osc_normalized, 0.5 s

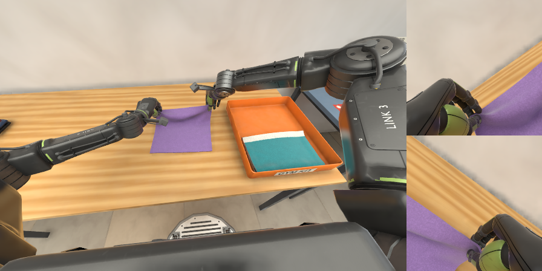R 601 -80 89, 0 9 -100, 100 4 1, 0, tips 16 44 122, 21 57 125, 4 56 124, -12 52 122, -28 54 109. L 596 160 89, 51 -11 -85, -85 6 -52, 0, tips 15 -43 122, 21 -57 126, 4 -56 125, -13 -50 121, -27 -52 109. Base. Head -5 52. Camera 98 -6 526, 61 -6 -79, -9 -100 0

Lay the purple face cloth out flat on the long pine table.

[0.162, -0.004, -0.168, -0.005, 0.115, 0.002, 1.00, 0.000, 0.000, 0.000, 0.000, 0.000, 0.000, 0.000, 0.000, 0.000, 0.000, 0.000, 0.000, 0.000, 0.000, 0.000, 0.153, 0.003, -0.169, 0.004, -0.100, 0.005, 1.00, 0.000, 0.000, 0.000, 0.000, 0.000, 0.000, 0.000, 0.000, 0.000, 0.000, 0.000, 0.000, 0.000, 0.000, 0.000, 0.000, 0.000, 0.000, 0.000, 0.000]
